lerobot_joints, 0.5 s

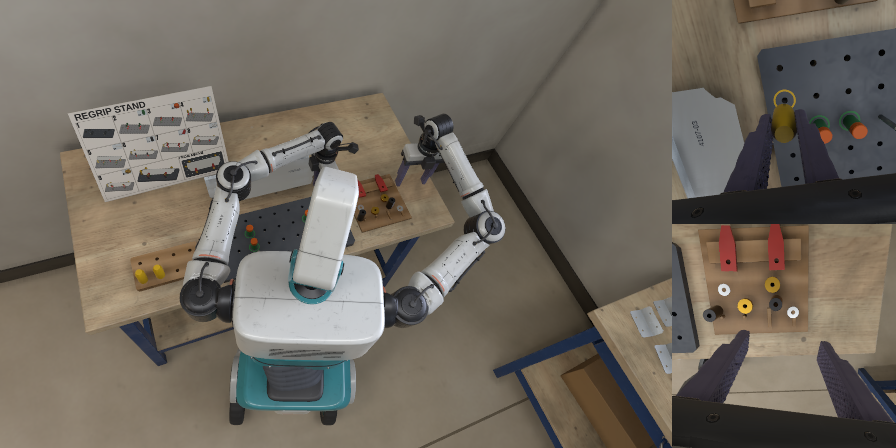R joints 100 49 -81 79 -87 108 -160, 519 -338 188, 0 0 -100, 18 -98 0, 77. L joints 96 -4 -92 55 97 -92 -10, 525 -47 102, -1 0 -100, -93 -36 1, 25. Torso joints 358. Base. Camera -293 88 1328, 48 -14 -87, -1 -99 15
{"right_j1.pos": 99.8, "right_j2.pos": 49.4, "right_j3.pos": -80.7, "right_j4.pos": 78.8, "right_j5.pos": -87.0, "right_j6.pos": 107.7, "right_j7.pos": -160.1, "right_grip.pos": 60, "left_j1.pos": 96.4, "left_j2.pos": -3.9, "left_j3.pos": -91.7, "left_j4.pos": 55.3, "left_j5.pos": 96.8, "left_j6.pos": -92.2, "left_j7.pos": -9.9, "left_grip.pos": 20, "t1.pos": 358.1, "forward.pos": 0.0, "left.pos": 0.0, "turn_left.pos": 0.0}

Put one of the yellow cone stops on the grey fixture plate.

{"right_j1.pos": 99.8, "right_j2.pos": 49.5, "right_j3.pos": -80.7, "right_j4.pos": 78.8, "right_j5.pos": -86.9, "right_j6.pos": 107.7, "right_j7.pos": -160.1, "right_grip.pos": 60, "left_j1.pos": 92.6, "left_j2.pos": -3.5, "left_j3.pos": -93.0, "left_j4.pos": 56.4, "left_j5.pos": 94.0, "left_j6.pos": -88.7, "left_j7.pos": -9.4, "left_grip.pos": 0, "t1.pos": 358.1, "forward.pos": 0.0, "left.pos": 0.0, "turn_left.pos": 0.0}
